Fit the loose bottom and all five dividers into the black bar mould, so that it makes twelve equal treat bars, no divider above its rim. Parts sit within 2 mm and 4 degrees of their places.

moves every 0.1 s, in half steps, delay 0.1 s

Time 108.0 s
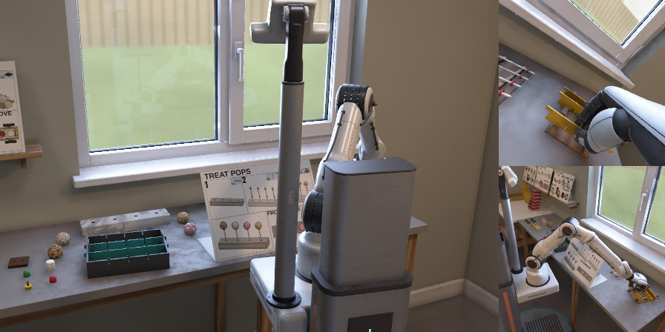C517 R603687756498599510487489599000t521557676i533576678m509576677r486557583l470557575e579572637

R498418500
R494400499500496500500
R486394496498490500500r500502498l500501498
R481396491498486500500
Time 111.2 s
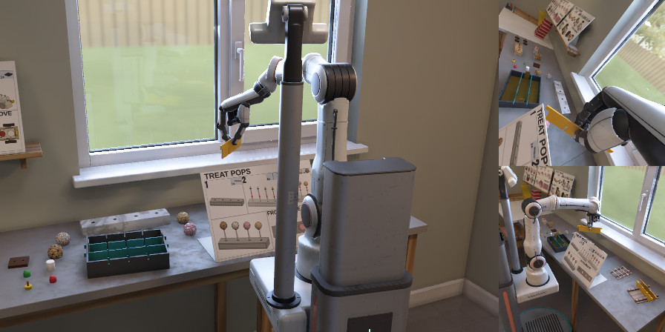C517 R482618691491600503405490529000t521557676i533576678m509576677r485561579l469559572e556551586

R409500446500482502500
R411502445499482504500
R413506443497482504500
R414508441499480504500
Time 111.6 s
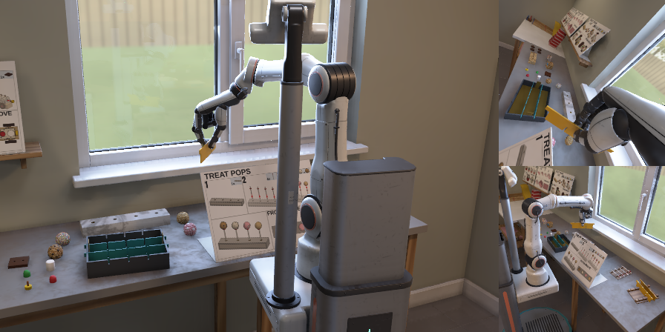C517 R462619678491600501402491516000t521557676i533576678m509576677r485561579l469559572e554551588

R418506440499482504500
R418508438499482504500
R420514438500482502500
R418520438500482502500
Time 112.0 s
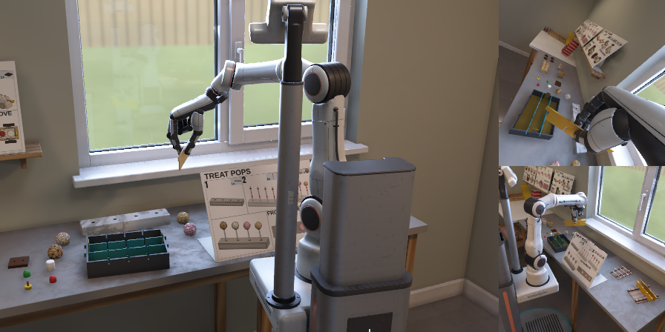C517 R444621665491600500400491502000t521557676i533576678m509576677r485561579l469559572e550552591

R418524436499482504500
R422530438499482504500
R428538441497482504500
R431550448497482504500
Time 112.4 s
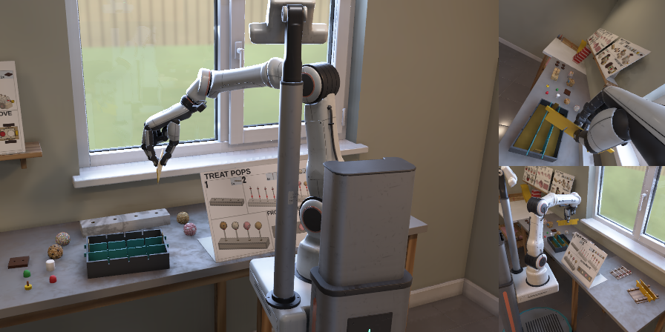C517 R424630650491600498401491487000t521557676i533576678m509576677r485561579l469559572e543553595

R430560452500484502500
R437572459500486500500
R449582464502486500500
R456590471502488500500
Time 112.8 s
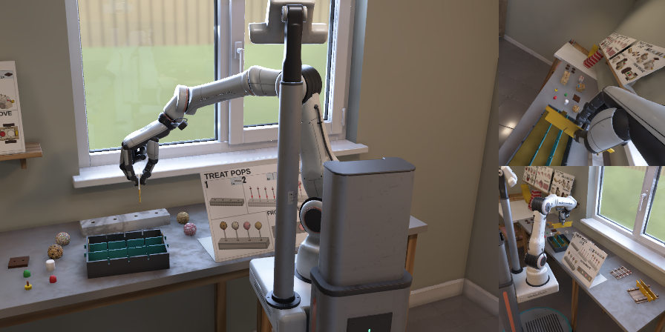C517 R411646641493600499403493476000t521557676i533576678m509576677r485561579l469559572e532556601

R463592476500492500500
R470594482500496500500
R478590485502498502500
R485586490
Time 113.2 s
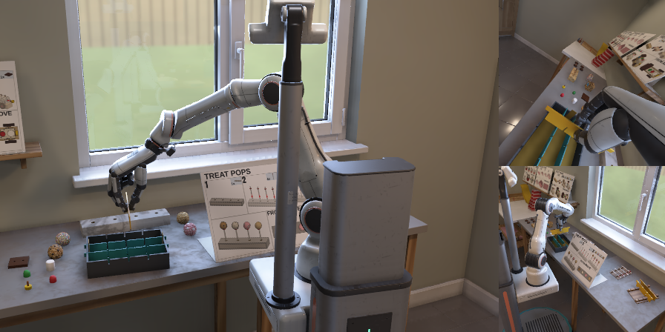C517 R405664638495600499404495473000t521557676i533576678m509576677r485561579l469559572e522561605

R493572495
R498554498500500502500
R501542496
R502522498
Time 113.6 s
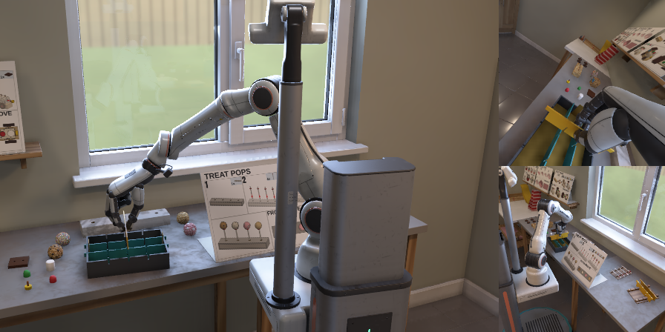C517 R403678637494600498404494472000t521557676i533576678m509576677r485561579l469559572e516564607

hold
R502498500
hold
hold
hold
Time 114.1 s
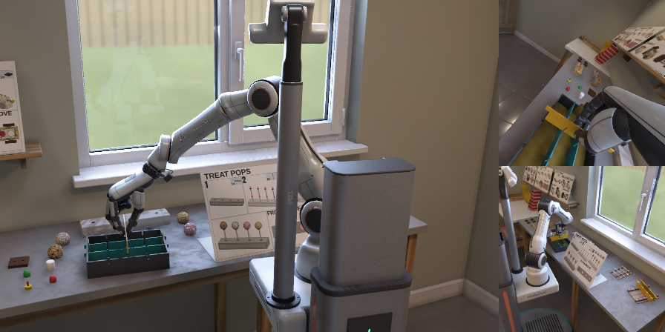C517 R403678637494600499404494472000t521557676i533576678m509576677r485561579l469559572e516564608

R504498501
hold
R504498501
hold
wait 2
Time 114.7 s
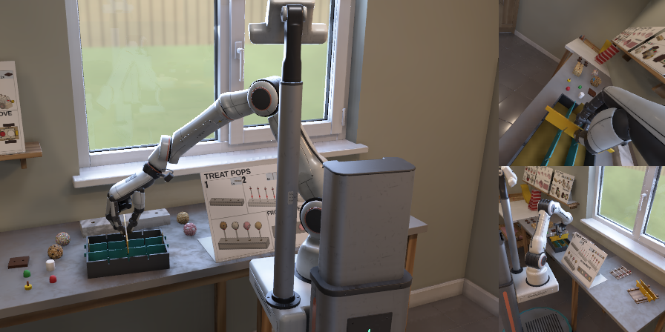C517 R404678637494600499404494472000t521557676i533576678m509576677r485561579l469559572e516564608

R504498499501498504500
R506500499503498507500
R506502499503500507500
R502504498501500506500
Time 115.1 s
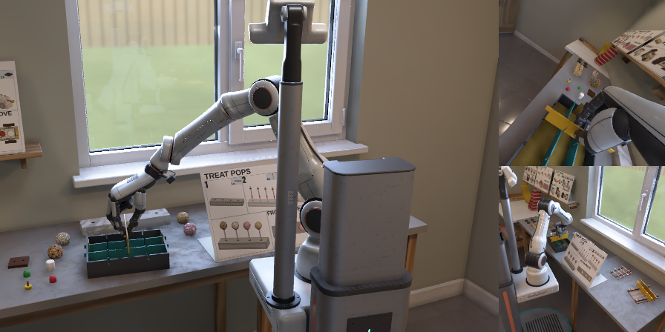C517 R404679637490600500405491472000t521557676i533576678m509576677r485561579l469559572e517563607

R502508498
R502510498
R502510498
R502510498
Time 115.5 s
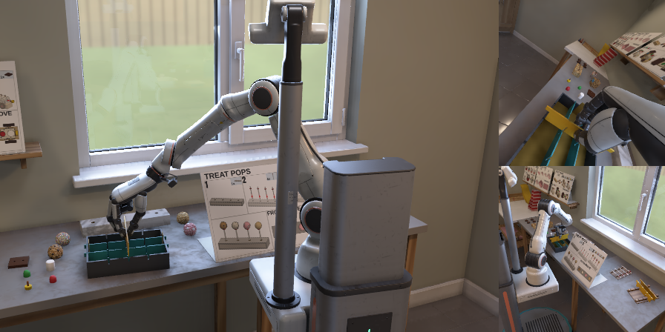C517 R404681637489599500405489472000t521557676i533576678m509576677r485561579l469559572e517564608

R502510498
R502508498
R502508498
R502508500
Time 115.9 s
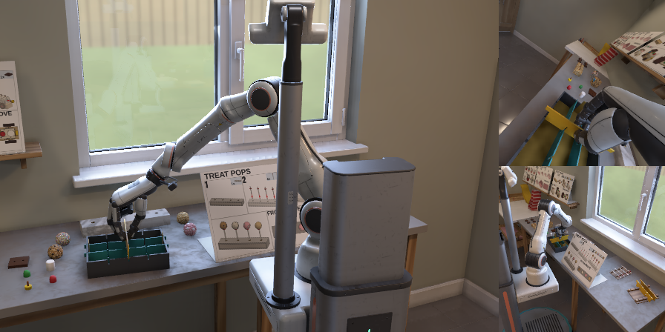C517 R404684637489599500405489472000t521557676i533576678m509576677r485561579l469559572e516564608

R502508500
R502506498
R502502498
hold
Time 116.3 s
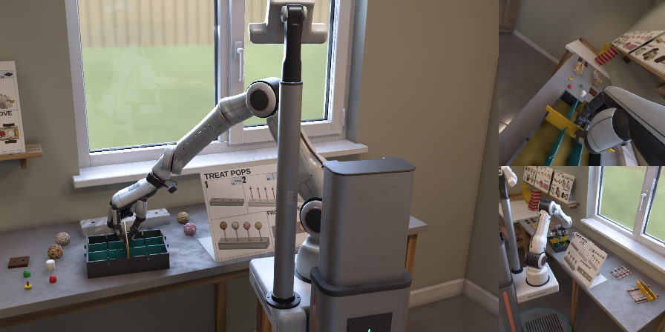C517 R404685637489599500405489471000t521557676i533576678m509576677r485561579l469559572e515565609

hold
R502498498
hold
R500500498
R502500498498500500500
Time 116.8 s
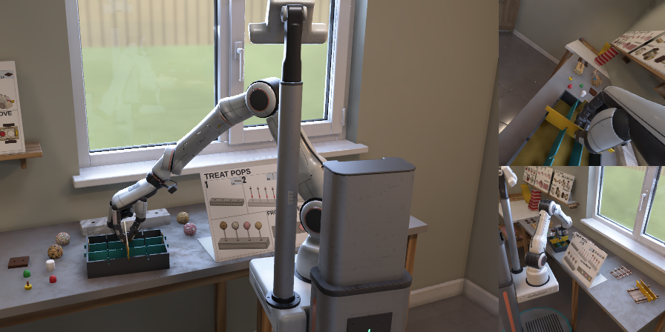C517 R404685637489599500405489472000t521557676i533576678m509576677r485561579l469559572e515565609

R502502500496500499500
R502506500496500499500
R502508500496500497500
R502508500
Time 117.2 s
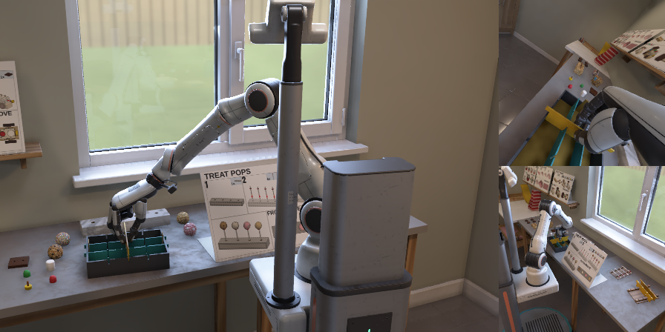C517 R404687637490599497405490472000t521557676i533576678m509576677r485561579l469559572e514566610

R504508501498500500500
R504508501
R504508499
R504508499
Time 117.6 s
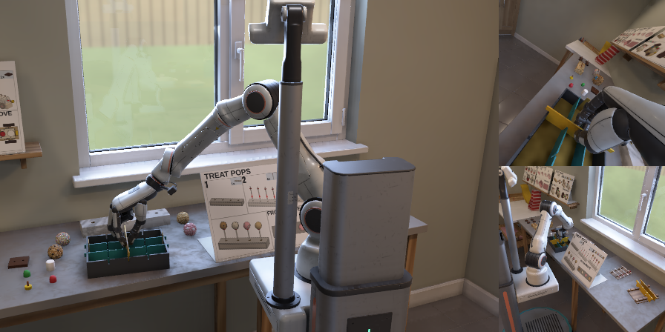C517 R404689637490599497405490472000t521557676i533576678m509576677r485561579l469559572e512567611

R504508499
R502494498
hold
hold
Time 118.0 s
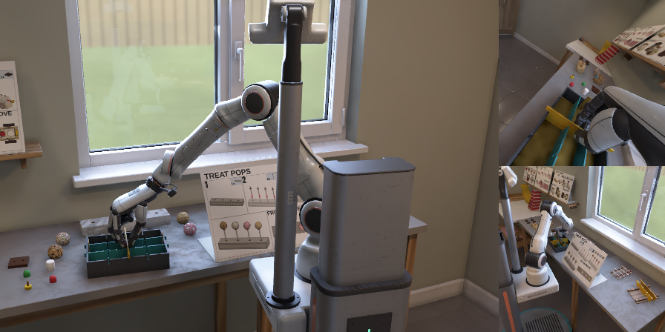C517 R404689637490599496405490472000t521557676i534576678m509576677r485561579l469559572e512567611

hold
hold
hold
R504498499
R502500498
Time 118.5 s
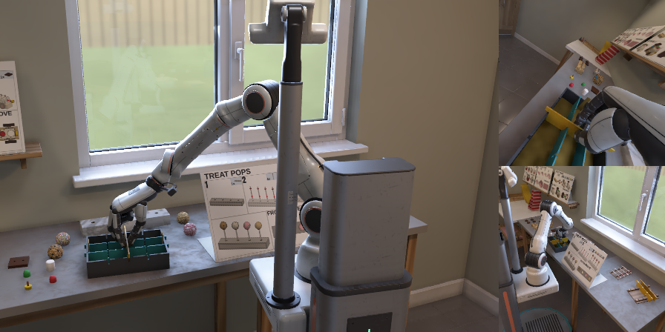C517 R404689637490599497405490472000t521557676i534576678m509576677r485561579l469559572e513567611

hold
R500504498498502500500
R500506500
R502508500500500500500
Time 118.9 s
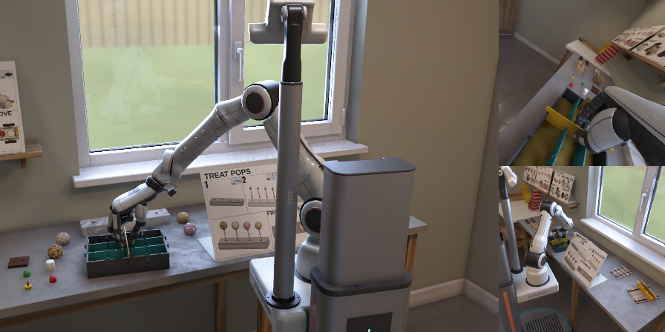C517 R404690637491599496404490473000t521557676i533576678m509576678r485561579l469559572e512568611

R502506500
R504506501
R502506498
R502506498
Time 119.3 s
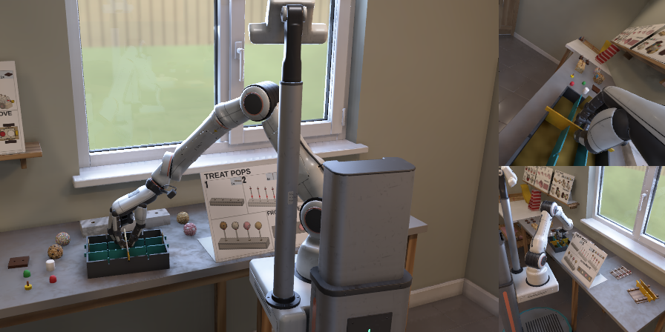C517 R404692637490599496404490472000t521558676i534576678m509576678r485561579l469559572e511568612

R502504498
R502502498
R502502498
R502504498
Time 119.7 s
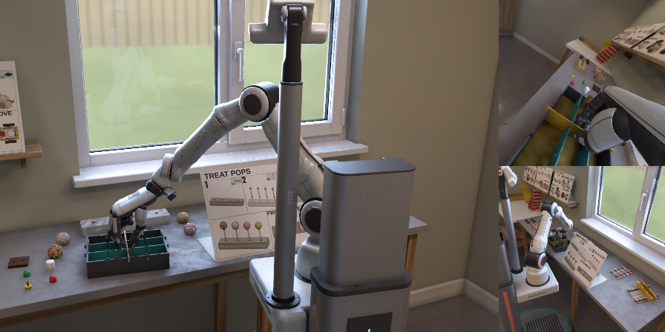C517 R404693637491599496404490473000t521557676i533576678m509576678r485561579l469559572e511569612

hold
R502502500
hold
hold
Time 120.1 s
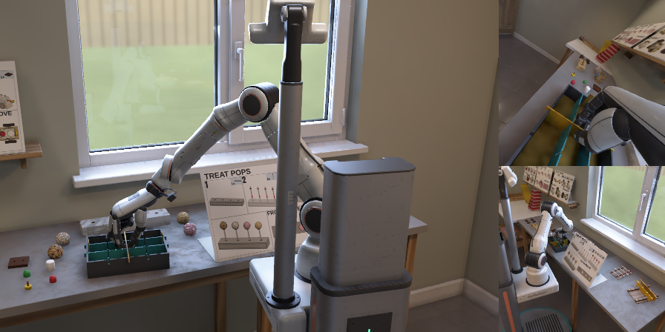C517 R404694637491599496404490472000t521556676i534577678m509578678r485561579l469559572e510569612

Rt501510497i499494498m499495498
Rt500503499i500498499m500498499
Rt500499500i500501500m500501500
Rt500499500i500502500m500501500
Rt500498500i500502500m500502500
Rt500498500i500502500m500502500
Rt500494500i500506500m500506500r500499502l500499502
Rt500494500i500506500m500506500
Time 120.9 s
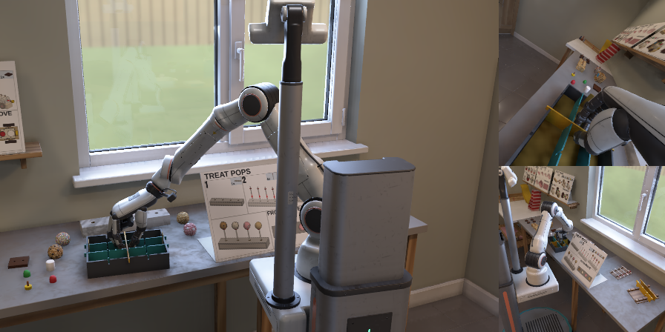C517 R404694637491599496404490472006t521553676i534580678m509580678r485561580l469559572e510569612

Ri500505500r500497509l501497507
Rt501497500r500498506l501498505
Rl501498508
Rr500500503
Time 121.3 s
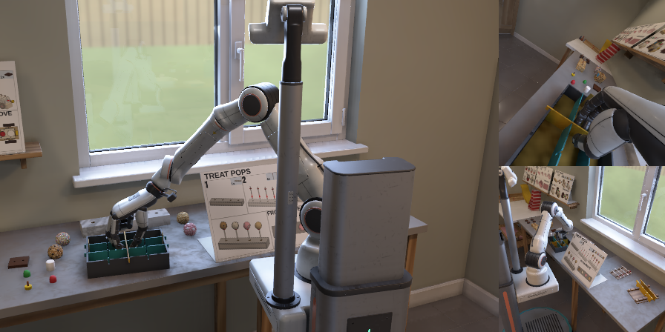C517 R404694637491599496404490473016t521548676i534585678m509585678r486558587l469556581e510569612

Rl501499505
Rr500500503l501500503
Rr500500503
Rr500500503
R504492501r500500503
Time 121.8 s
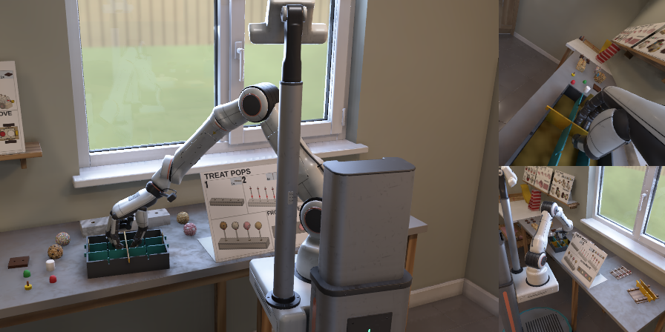C517 R404694637491599496404490473016t522548676i534585678m509585678r486558592l470555585e510569612

R504482501r500499502
R502472500
R502462500
R504438501
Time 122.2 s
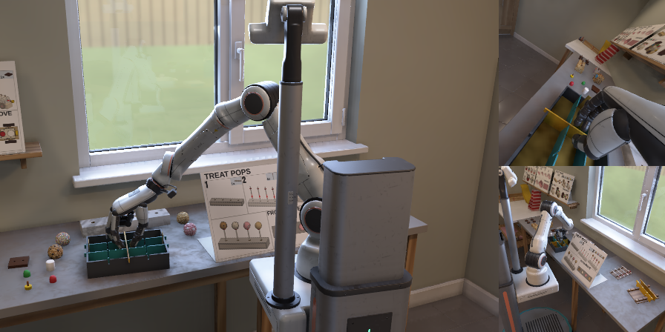C517 R404687638490599496404490473016t522548676i534585678m509585678r486557594l470555585e512567611

R510416501500502500500
R511400506500504500500
R515396510500504500500
R521394519500506500500t500503499i500498499m500498499r500500499l500500499
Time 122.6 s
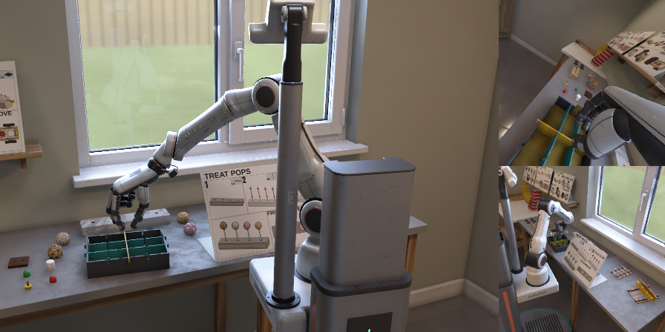C517 R406669639489599497404489475016t522548676i534585678m509585678r486557594l470556585e522561606

R532396527500508500500t500501500i500499500m500499500r500501500l501500500
R542398530500510498500t500503499i499498499m500498499r500500499l500500499
R551406528500512498500t501508498i499496499m500496499r500501496l500501497
R558418533500512498500t501514496i499493498m500494497r500500496l501500496
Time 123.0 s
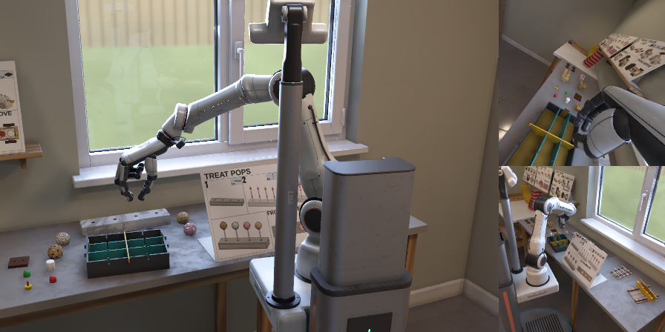C517 R414647645489599498402488482010t522552675i533582677m509583677r486557592l470556583e534555601

R565430542502514498500m500495498r500500496l501501496
R573444553502516498500t499492503i501505502m500504502r500500503l500500502
R581452558502518498500r500500503
R582460558502518498500l500499503
